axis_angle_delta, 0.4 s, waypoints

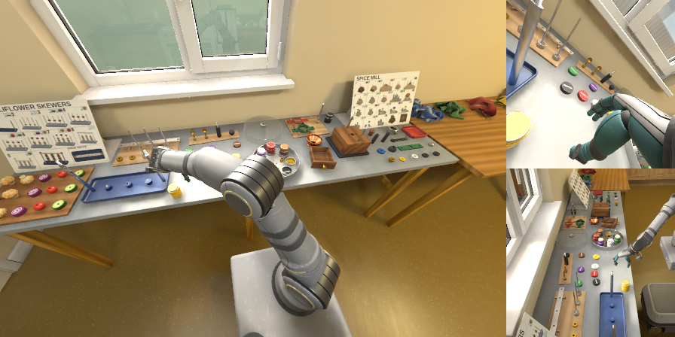R 493 300 107, 0 0 -100, 95 -31 0, 55, tips 12 5 104, 18 73 105, 3 73 105. Base. Camera 16 144 636, 64 -13 -75, -20 -98 0

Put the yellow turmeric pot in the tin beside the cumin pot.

position: -1.5 8.6 -1.5; rotation: 0.01 -0.01 1.00 8.2; gripper: 5.5; thumb: 0.0 0.0 0.0; index: 0.0 0.1 0.0; middle: 0.0 0.1 0.0
